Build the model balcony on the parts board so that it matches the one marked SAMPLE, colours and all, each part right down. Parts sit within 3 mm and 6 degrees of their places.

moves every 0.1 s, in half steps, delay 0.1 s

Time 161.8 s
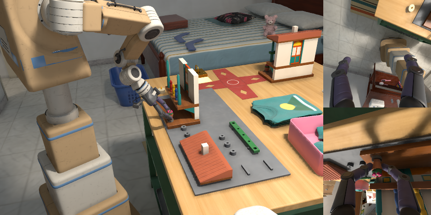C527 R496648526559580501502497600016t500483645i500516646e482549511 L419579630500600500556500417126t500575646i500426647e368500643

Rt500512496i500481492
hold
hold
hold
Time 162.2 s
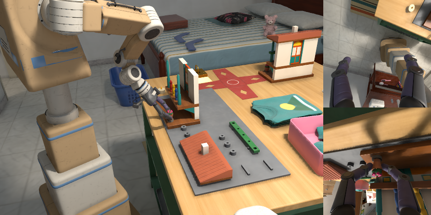C527 R496648526559580501502497600016t500483646i500516646e482549511 L419579630500600500556500417126t500575646i500426647e368500643

R497496497
R497498497
R497500497
R499502496
R499502496
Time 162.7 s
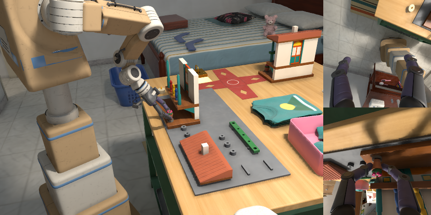C527 R496648526559580501502497600016t500483646i500516646e482549511 L419579630500600500556500417126t500575646i500426647e368500643

R499502496
hold
R499502498
R499502498e506508492
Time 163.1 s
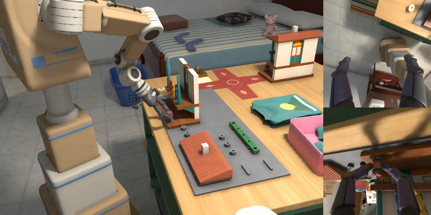C527 R496649526559580501502497600016t500483646i500516646e482550511 L419579630500600500556500417126t500575646i500426647e368500643

R499502498
R499502498e506510487
hold
R499500496
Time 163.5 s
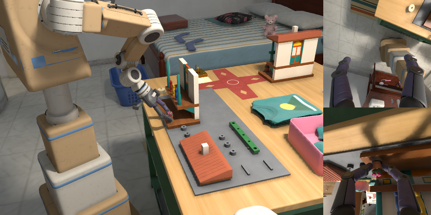C527 R496649526559580501502497600016t500483646i500515646e483552509 L419579630500600500556500417126t500575646i500426647e368500643

hold
R499498496
hold
R499498498
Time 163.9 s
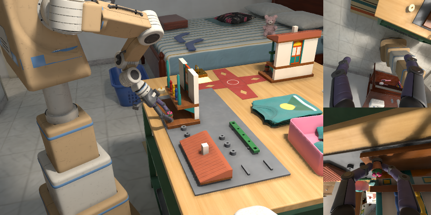C527 R496649526559580501502497600016t500483646i500516646e483552509 L419579630500600500556500417126t500575646i500426647e368500643

hold
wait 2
Rt500506498i500490496
Rt500501500i500499500
Rt500498500i500502500
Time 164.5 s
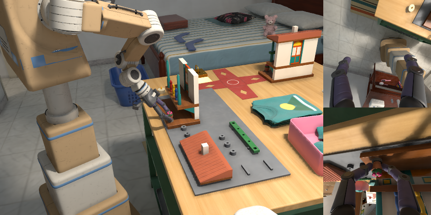C527 R496649526559580501502497600017t500482646i500516646e483552509 L419579630500600500556500417126t500575646i500426647e368500643

Rt500496500i500504500
Rt500491500i500509500
Ri500509500
Rt500496500i500506500
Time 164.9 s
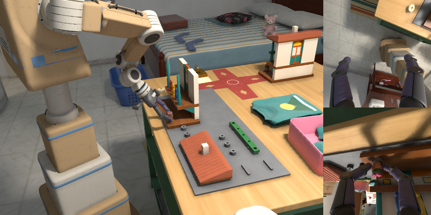C527 R496650526559580501502497600030t500476646i500522647e483552509 L419579630500600500556500417126t500575646i500426647e368500643

hold
hold
hold
R497494497
R492488496
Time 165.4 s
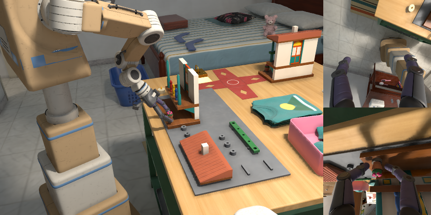C527 R496649526559580501502497600036t500473646i500526647e483552509 L419579630500600500556500417126t500575646i500426647e368500643

R486480496
R477472495
R477470495
R480474498e492484513
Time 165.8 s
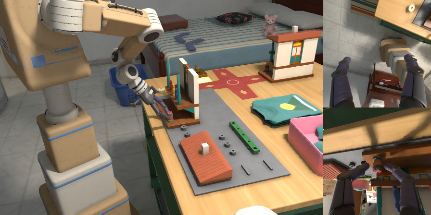C527 R492645526559581502502496600036t500473646i500526647e482550510 L419579630500600500556500417126t500575646i500426647e368500643

R489482498
hold
hold
hold
hold
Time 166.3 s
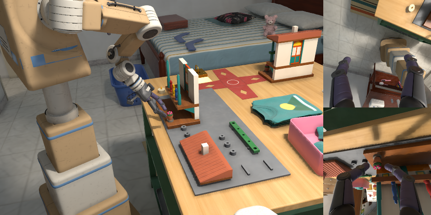C527 R491643526559580501502497600036t500473646i500526647e481549512 L419579630500600500556500417126t500575646i500426647e368500643

hold
R499498496
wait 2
R497490492501494502500t500496500i500504500e507486502
R497482486499488504500
R498470477496480508500e523454492
R502464470494476508500
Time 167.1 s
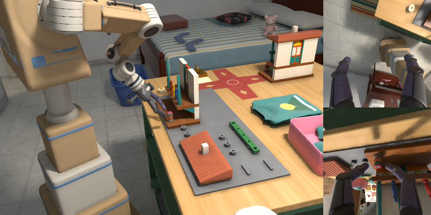C527 R490641524557582505497497600042t500470646i500529647e484544511 L419579630500600500556500417126t500575646i500426647e368500643

R504458464495470510500
R504458463496466512500
R506460464494466513500
R508464463494466513500
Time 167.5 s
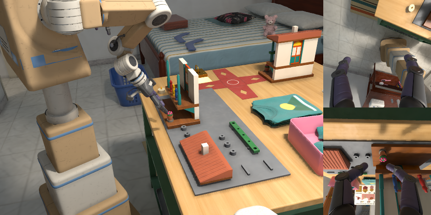C527 R491633518549586514475499597044t500470646i500530647e494533501 L419579630500600500556500417126t500575646i500426647e368500643

R509470465494466513500e562468376
R509472465494464513500e557484348
R513474466493466511500e541492346
R518476466493464509500e524496347
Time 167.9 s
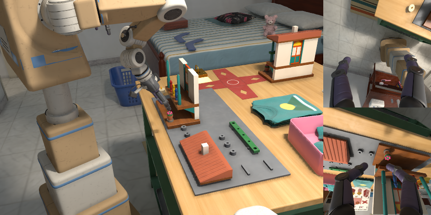C527 R493626510536591520449501586044t500470646i500530647e505528474 L419579630500600500556500417126t500575646i500426647e368500643

R521478469492464507500e508500361
R523480469490464508500e497504376
R529478468490464508500
R534482469491464510500
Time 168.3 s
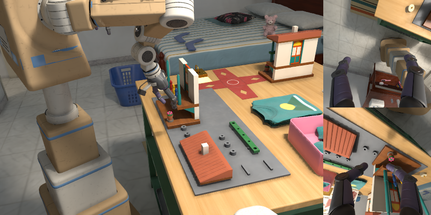C527 R497623505527594522432503573044t500470646i500530647e505528448 L419579630500600500556500417126t500575646i500426647e368500643

R535482473491464510500
R536484475490464508500
R537486474490464508500
R540488475490464508500
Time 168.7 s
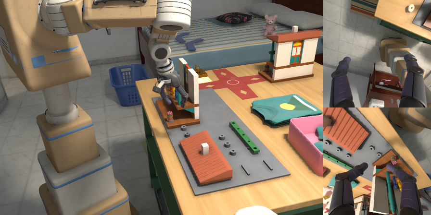C527 R505620499516597521415502553044t500470646i500530647e501525437 L419579630500600500556500417126t500575646i500426647e368500643

R540490475490466508500
R541492477489466506500
R542496481489464504500
R545498484488464502500
